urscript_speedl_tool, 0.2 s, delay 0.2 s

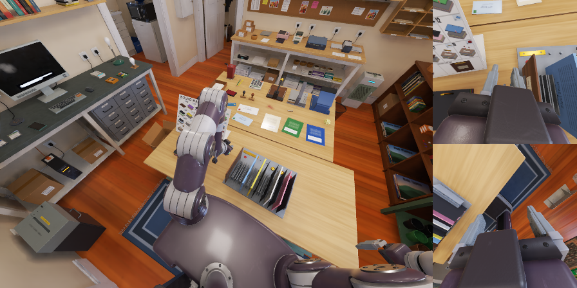R 521 609 -37, 1 100 0, 39 0 -92, 94. L 78 736 529, 40 69 60, 73 16 -66, 30. Base. Head 33 54. Camera 915, 0 81 59, 100 0 0

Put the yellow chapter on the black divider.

speedl(in_tool([0.001, 0.002, 0.001, 0.00, 0.00, 0.00]), a=5) # right
rq_move(0) # right
speedl(in_tool([-0.013, 0.260, -0.128, 0.13, -0.30, -0.61]), a=5) # left
rq_move(174) # left
set_base([0.000, 0.000, 0.00])
set_head([0.00, 0.00])
